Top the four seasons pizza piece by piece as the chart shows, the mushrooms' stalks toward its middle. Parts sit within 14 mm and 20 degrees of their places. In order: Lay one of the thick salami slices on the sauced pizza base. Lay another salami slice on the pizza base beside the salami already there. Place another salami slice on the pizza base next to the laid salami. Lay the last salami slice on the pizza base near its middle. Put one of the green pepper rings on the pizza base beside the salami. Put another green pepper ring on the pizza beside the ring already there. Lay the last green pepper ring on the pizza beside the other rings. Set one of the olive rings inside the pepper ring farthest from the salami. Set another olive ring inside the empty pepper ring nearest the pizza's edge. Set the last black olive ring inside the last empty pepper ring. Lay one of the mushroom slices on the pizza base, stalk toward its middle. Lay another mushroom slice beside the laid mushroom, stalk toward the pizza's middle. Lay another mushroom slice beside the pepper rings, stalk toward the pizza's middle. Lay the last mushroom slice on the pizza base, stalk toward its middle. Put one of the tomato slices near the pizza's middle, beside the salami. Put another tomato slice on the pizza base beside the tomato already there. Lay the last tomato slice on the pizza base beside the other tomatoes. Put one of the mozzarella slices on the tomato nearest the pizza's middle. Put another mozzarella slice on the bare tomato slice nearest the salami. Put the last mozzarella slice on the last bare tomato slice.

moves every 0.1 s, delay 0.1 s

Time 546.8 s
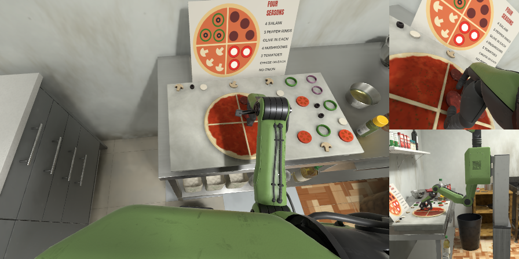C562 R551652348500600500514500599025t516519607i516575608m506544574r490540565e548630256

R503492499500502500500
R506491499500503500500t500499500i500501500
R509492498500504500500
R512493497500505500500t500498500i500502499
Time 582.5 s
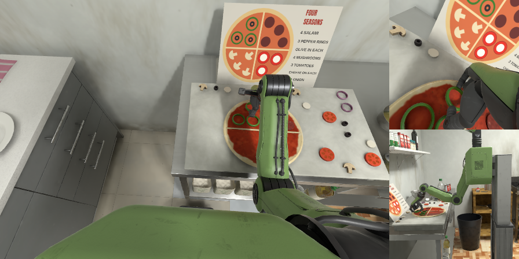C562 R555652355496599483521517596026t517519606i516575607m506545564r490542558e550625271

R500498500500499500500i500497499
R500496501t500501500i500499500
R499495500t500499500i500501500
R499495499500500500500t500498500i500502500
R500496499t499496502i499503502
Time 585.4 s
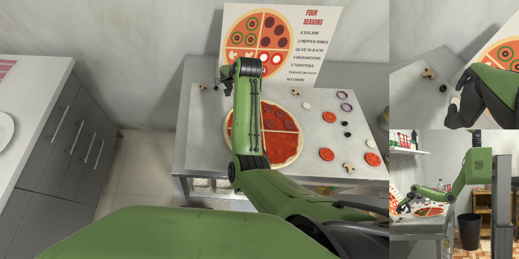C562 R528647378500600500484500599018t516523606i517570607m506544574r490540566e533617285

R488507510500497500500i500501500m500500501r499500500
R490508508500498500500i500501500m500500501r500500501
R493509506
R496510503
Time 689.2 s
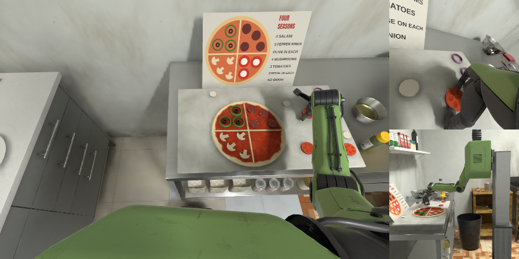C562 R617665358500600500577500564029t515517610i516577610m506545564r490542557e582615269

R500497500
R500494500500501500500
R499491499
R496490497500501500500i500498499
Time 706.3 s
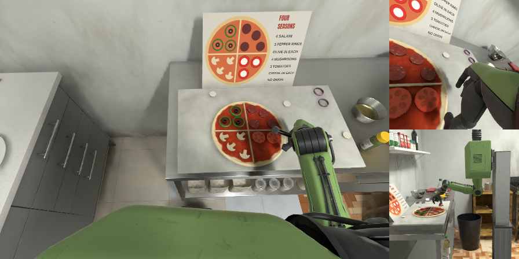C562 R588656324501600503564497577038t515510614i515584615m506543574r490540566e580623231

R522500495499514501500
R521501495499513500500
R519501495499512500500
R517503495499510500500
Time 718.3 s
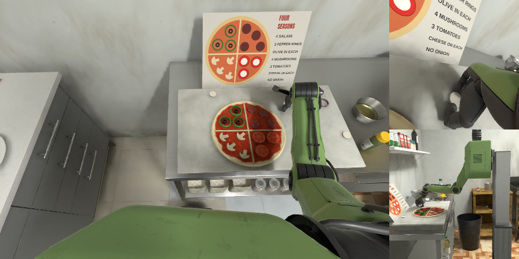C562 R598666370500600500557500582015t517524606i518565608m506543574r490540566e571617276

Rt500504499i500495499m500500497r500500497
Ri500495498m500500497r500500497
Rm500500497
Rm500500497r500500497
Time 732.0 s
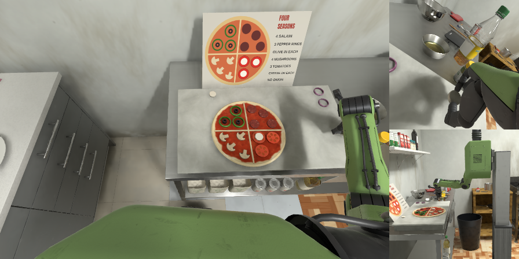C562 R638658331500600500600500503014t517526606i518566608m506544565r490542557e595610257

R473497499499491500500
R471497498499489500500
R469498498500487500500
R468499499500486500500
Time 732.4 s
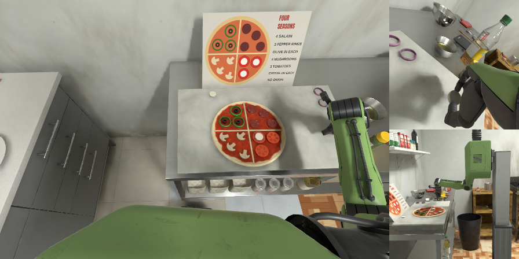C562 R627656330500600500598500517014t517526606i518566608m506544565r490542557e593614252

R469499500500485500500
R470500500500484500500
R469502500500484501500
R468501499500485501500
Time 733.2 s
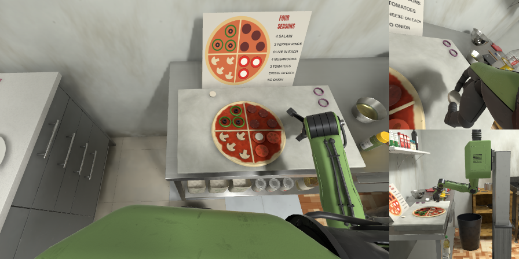C562 R600655329500600500580500560014t517526606i518566608m506544565r490542557e585620240

R473500498500487500500
R474501498500488500500
R475502499500489500500
R478502500500490500500
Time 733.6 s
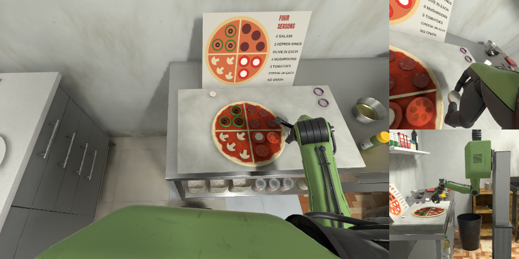C562 R588655328500600500566500575014t517526606i518566608m506544565r490542557e579624237

R480503501500491500500
R481504500500492501500
R484506500500492501500
R487507500500493500500
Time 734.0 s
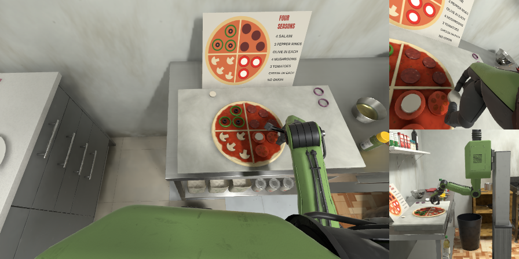C562 R579657328500600500553500585014t517526606i518566608m506544565r490542557e572627235

R490507500500495500500
R494508500500497501500
R497508500500498500500
R499507501
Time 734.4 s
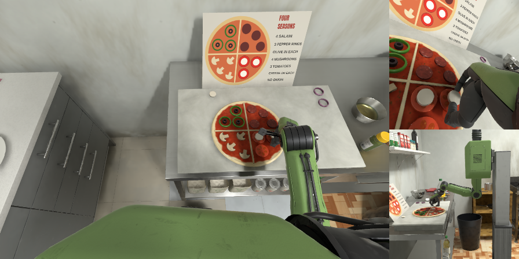C562 R575660328500600500548500588014t517526606i518566608m506544565r490542557e569627234

R500505500
R499502500
R499501500500500500500
hold
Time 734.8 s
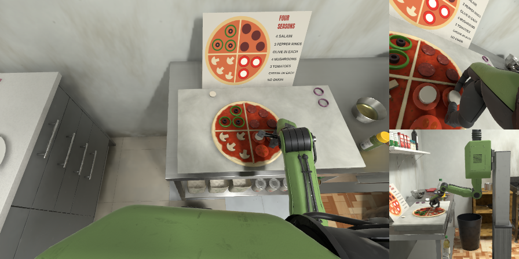C562 R575662328500600500547500588014t517526606i518566608m506544565r490542557e568628234

hold
R500499500t499501500i500497499
R500498499t501500500i500499500
R500496499t500498500i500502500
R500495500t500497501i500503500
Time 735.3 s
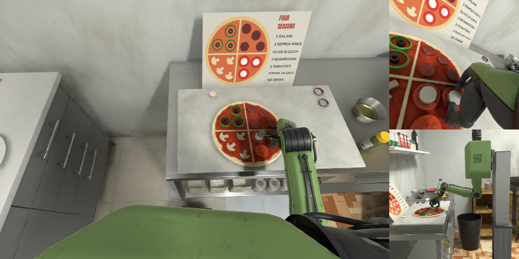C562 R575661328500600500547500588015t518525607i517567609m506544565r490542557e569628233

R500496500t499495501i500504500
Rt499497500
Rt500499499m500499504r500499504
Rt500501499i499501499m500500506r500499505
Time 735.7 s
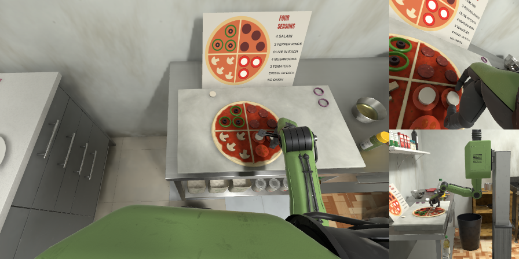C562 R575660328500600500547500588021t517521607i517571609m506544565r490542558e569628234

R500499500m500500506r500498506
R500496501500501500500m500500506r500499505
R499493501
R498491502
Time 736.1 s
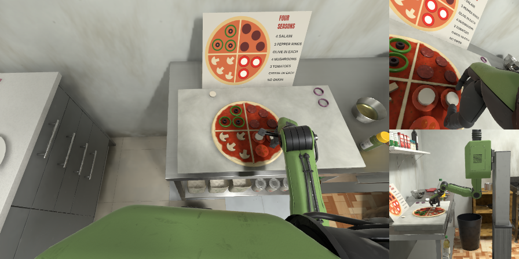C562 R575659328500600500547500588020t517522607i517572608m506544572r490540565e569628234

R497491503
R494492506500498500500r500500501
R492493508500497500500t500499500i500501500
R490494510500496500500
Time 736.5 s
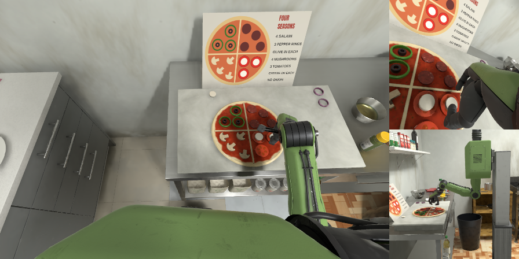C562 R573655331500600500545500589021t517522607i517572608m506544574r490540566e567628238

R488495511500494500500i500501500
R485497513500493500500t500499500
R484497516500493500500i500501500
R483498517500493500500
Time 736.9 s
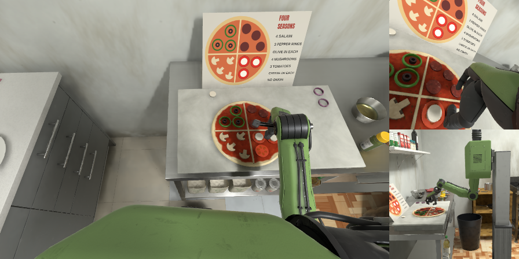C562 R567653337500600500536500593022t517521607i517573608m506544574r490540566e561629244

R483499516500492500500t500499500i500501500
R482500518500492500500
R481501520500491500500t500498500i500501500
R478501521500491500500
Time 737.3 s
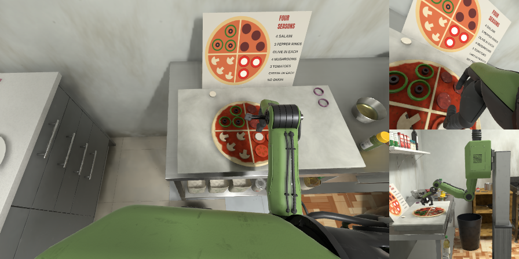C562 R560653344500600500526500597024t517520607i517574608m506544574r490540566e556630250

R476501521500490500500t499499500
R475501522500490500500
R475501524501490500500
R474500526501490500500
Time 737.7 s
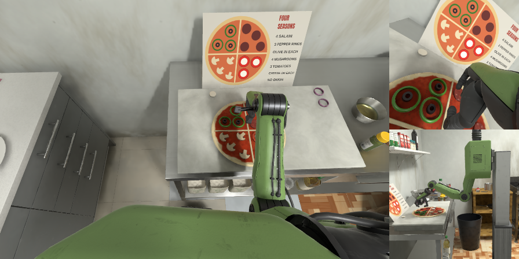C562 R549654355500600500509500600025t516519606i517574608m506544574r490540566e545628261

R474500526500491500500
R475501524500491500500
R477503521500492500500
R479503520500493500500
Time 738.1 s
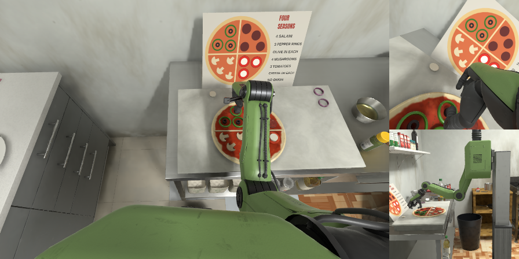C562 R538655365500600500495500600025t516519606i517574608m506544574r490540566e539625271

R480503519501493500500
R481503518501494500500
R482503517500495500500
R482504516500495500500
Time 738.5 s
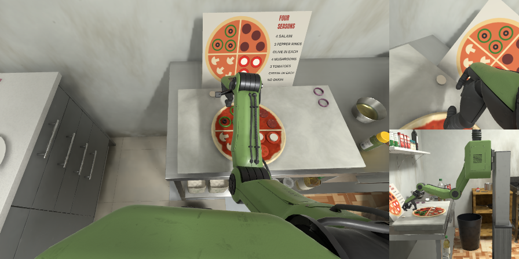C562 R531656373500600500487500599025t516519606i517574608m506544574r490540566e535622277

R482505515500496500500
R485506514501497500500
R487507512501497500500
R489509510500498500500
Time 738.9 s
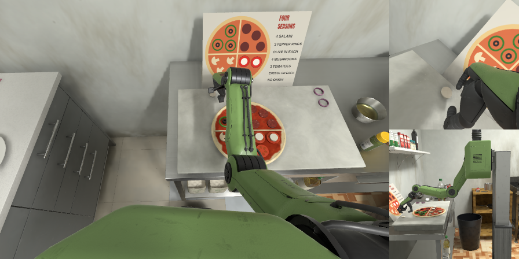C562 R524658379500600500480500598025t516519606i517574608m506544574r490540566e532618283

R491510509500498500500
R493510506
R496509503
R498507501
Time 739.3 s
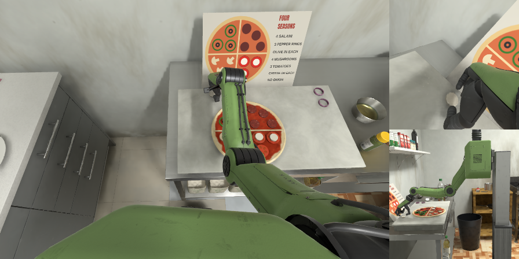C562 R520663383500600500478500598025t516519606i517574608m506544574r490540566e531615287

R499506500
R499505500
R500505500
hold
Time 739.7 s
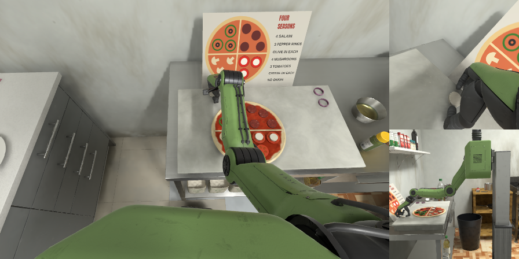C562 R520665383500600500478500598025t516519606i517574608m506544574r490540566e531615287

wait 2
Rt501505500i500495500
hold
Ri501495500
Ri501495500
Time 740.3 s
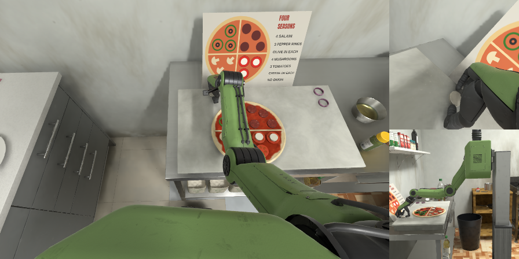C562 R520666383500600500478500598020t517522607i517571608m506544574r490540566e531615287

Rt500502500i501495500
Rt500502500i500495500
Ri500498500
Rt500501499i500498499r500500499
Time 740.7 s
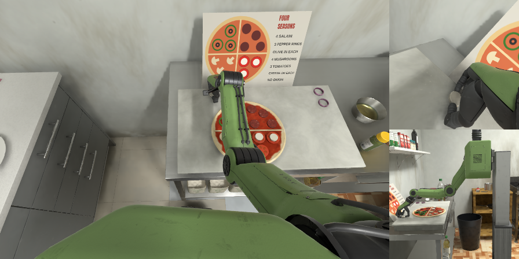C562 R520666383500600500478500598015t517524607i518566608m506544574r490540566e531615287

Rt500502499m500500497r500500497
Ri500497499
Rt500504499i501495499m500500497r500500497
Ri501495498m500500497r500500497
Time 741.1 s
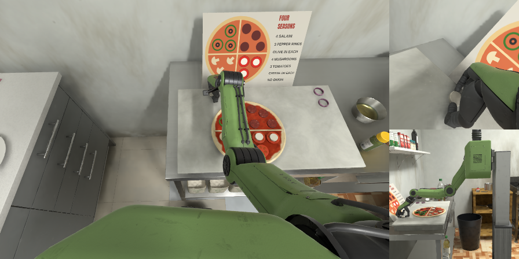C562 R520666383500600500478500598014t517525607i517566608m506544571r490540564e531615287

Rm500500497
Rt500502499m500500497r500500497
Rt500501499i500496499m500500497r500501498
R500499500m500500499
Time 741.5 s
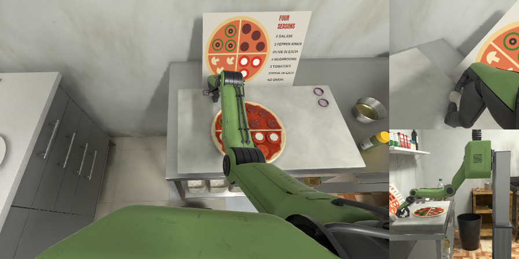C562 R520666383500600500478500598014t517526607i517566608m506544567r490540560e531615287

R500495500r500501500
R500492500i501496498m500500501
R500491499
R501489498
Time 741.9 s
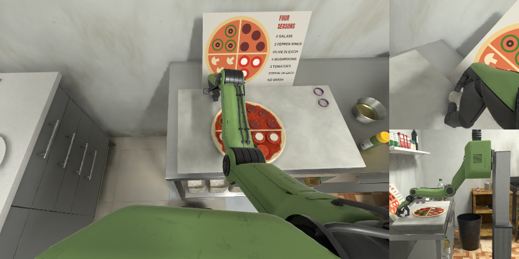C562 R520663383500600500478500598014t517525607i518566608m506544567r490541560e531615287

R502487496
R504487493
R506489489500501500500
R509491485500502500500
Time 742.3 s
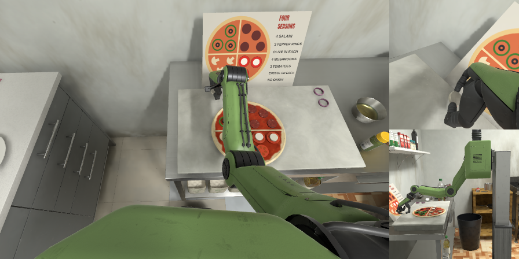C562 R522658380500600500478500598014t517525607i518566608m506544568r490541560e531616285

R510492483500502500500
R512494482499503500500
R514495480499504500500
R515496479500504500500
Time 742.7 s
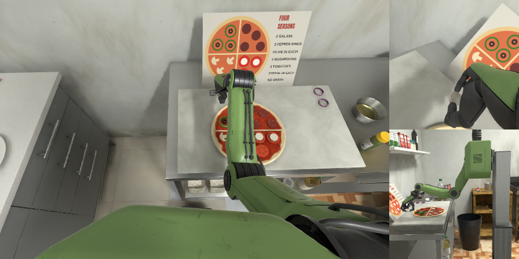C562 R526655373500600500482500598014t517525607i518566608m506544568r490541560e532620279

R515496477500504500500
R516497475500505500500
R516498474500506500500
R517498473499506500500
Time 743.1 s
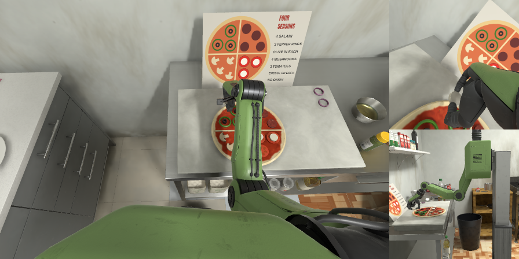C562 R533653362500600501490499599014t517525607i518566608m506544568r490541560e534625270

R520498471499507500500
R520499469500508500500t500503498i501495498
R520501468500508500500m500500499r500501499
R519501469499508500500m500501498
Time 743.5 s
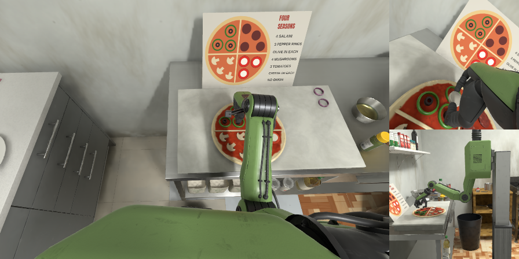C562 R542653347499600501502499600014t517526607i518566608m506544567r490541560e540630254

R519500470499508500500t499502499
R518500472500508500500i500495498r500500499
R517501473500507500500t499501499i500496498m500500501r500499500
R516501475499507500500r500499501
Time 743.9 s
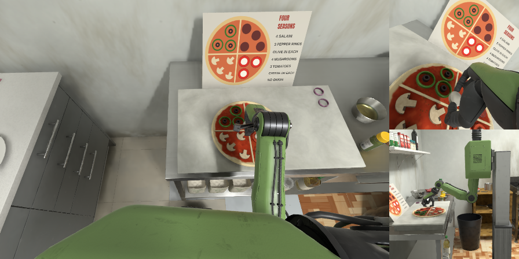C562 R550653334500600501514499599014t517526607i517566608m506545566r490542558e547632242

R516502477499507500500m500499502
R515503479500506500500
R513504481500506500500
R512504483500505500500
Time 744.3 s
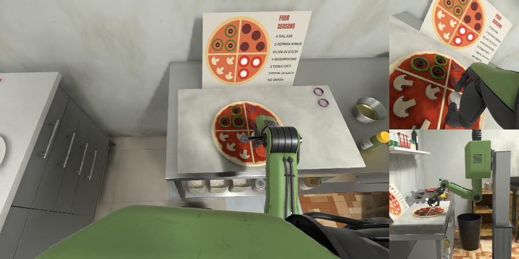C562 R556654326500600500523500597014t517525607i517566608m506544568r490541560e552631234

R511504484500504500500
R509504485499504500500
R508506486499503500500
R506508489500502500500
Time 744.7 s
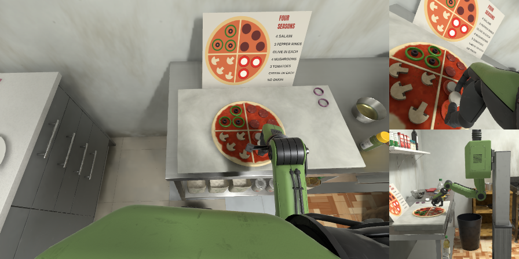C562 R560656319500600500530500595014t517525607i517566608m506544568r490541560e558630226

R504509493
R502510496
R501509498
R501507499
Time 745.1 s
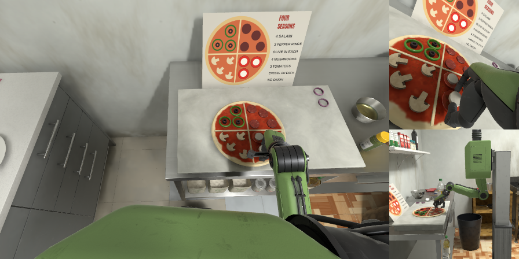C562 R562660316500600500531500595014t517525607i517566608m506544568r490541560e560628220

R500505500500499500500
R500503501
hold
R500500500
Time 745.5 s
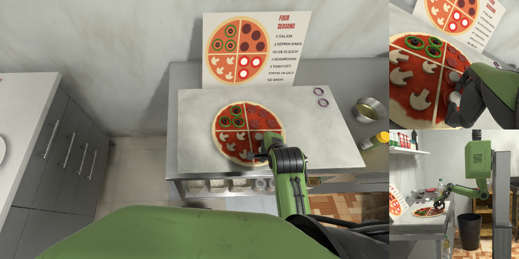C562 R562662316500600500530500595014t517525607i517566608m506544568r490541560e560628220

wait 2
Ri501498499
R499498500t501500500i500499500
R499496500500500500500t500498500i500502500
R500494500t499496501i499503500
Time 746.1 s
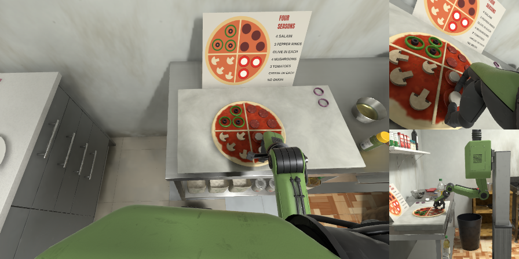C562 R561661316500600500530500595014t517525607i518566608m506544568r490541560e560628220

R500491500500501500500t499496500i499504500
R500489500i499504500m500500501r500500501
R500488500500501500500t500500499m500500504r500499503
R500487499500501500500m500500505r500499505
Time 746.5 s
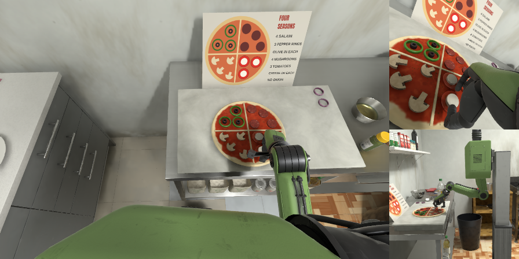C562 R561658316500600500531500595020t516521607i517570608m506544568r490541560e561628221

R500486500500502500500
R501484501500502500500t500497500i500504500m500500503r500500503
R502483501500502500500t499495500i499506499
R503482501500503500500t500497500i500503499r500500501
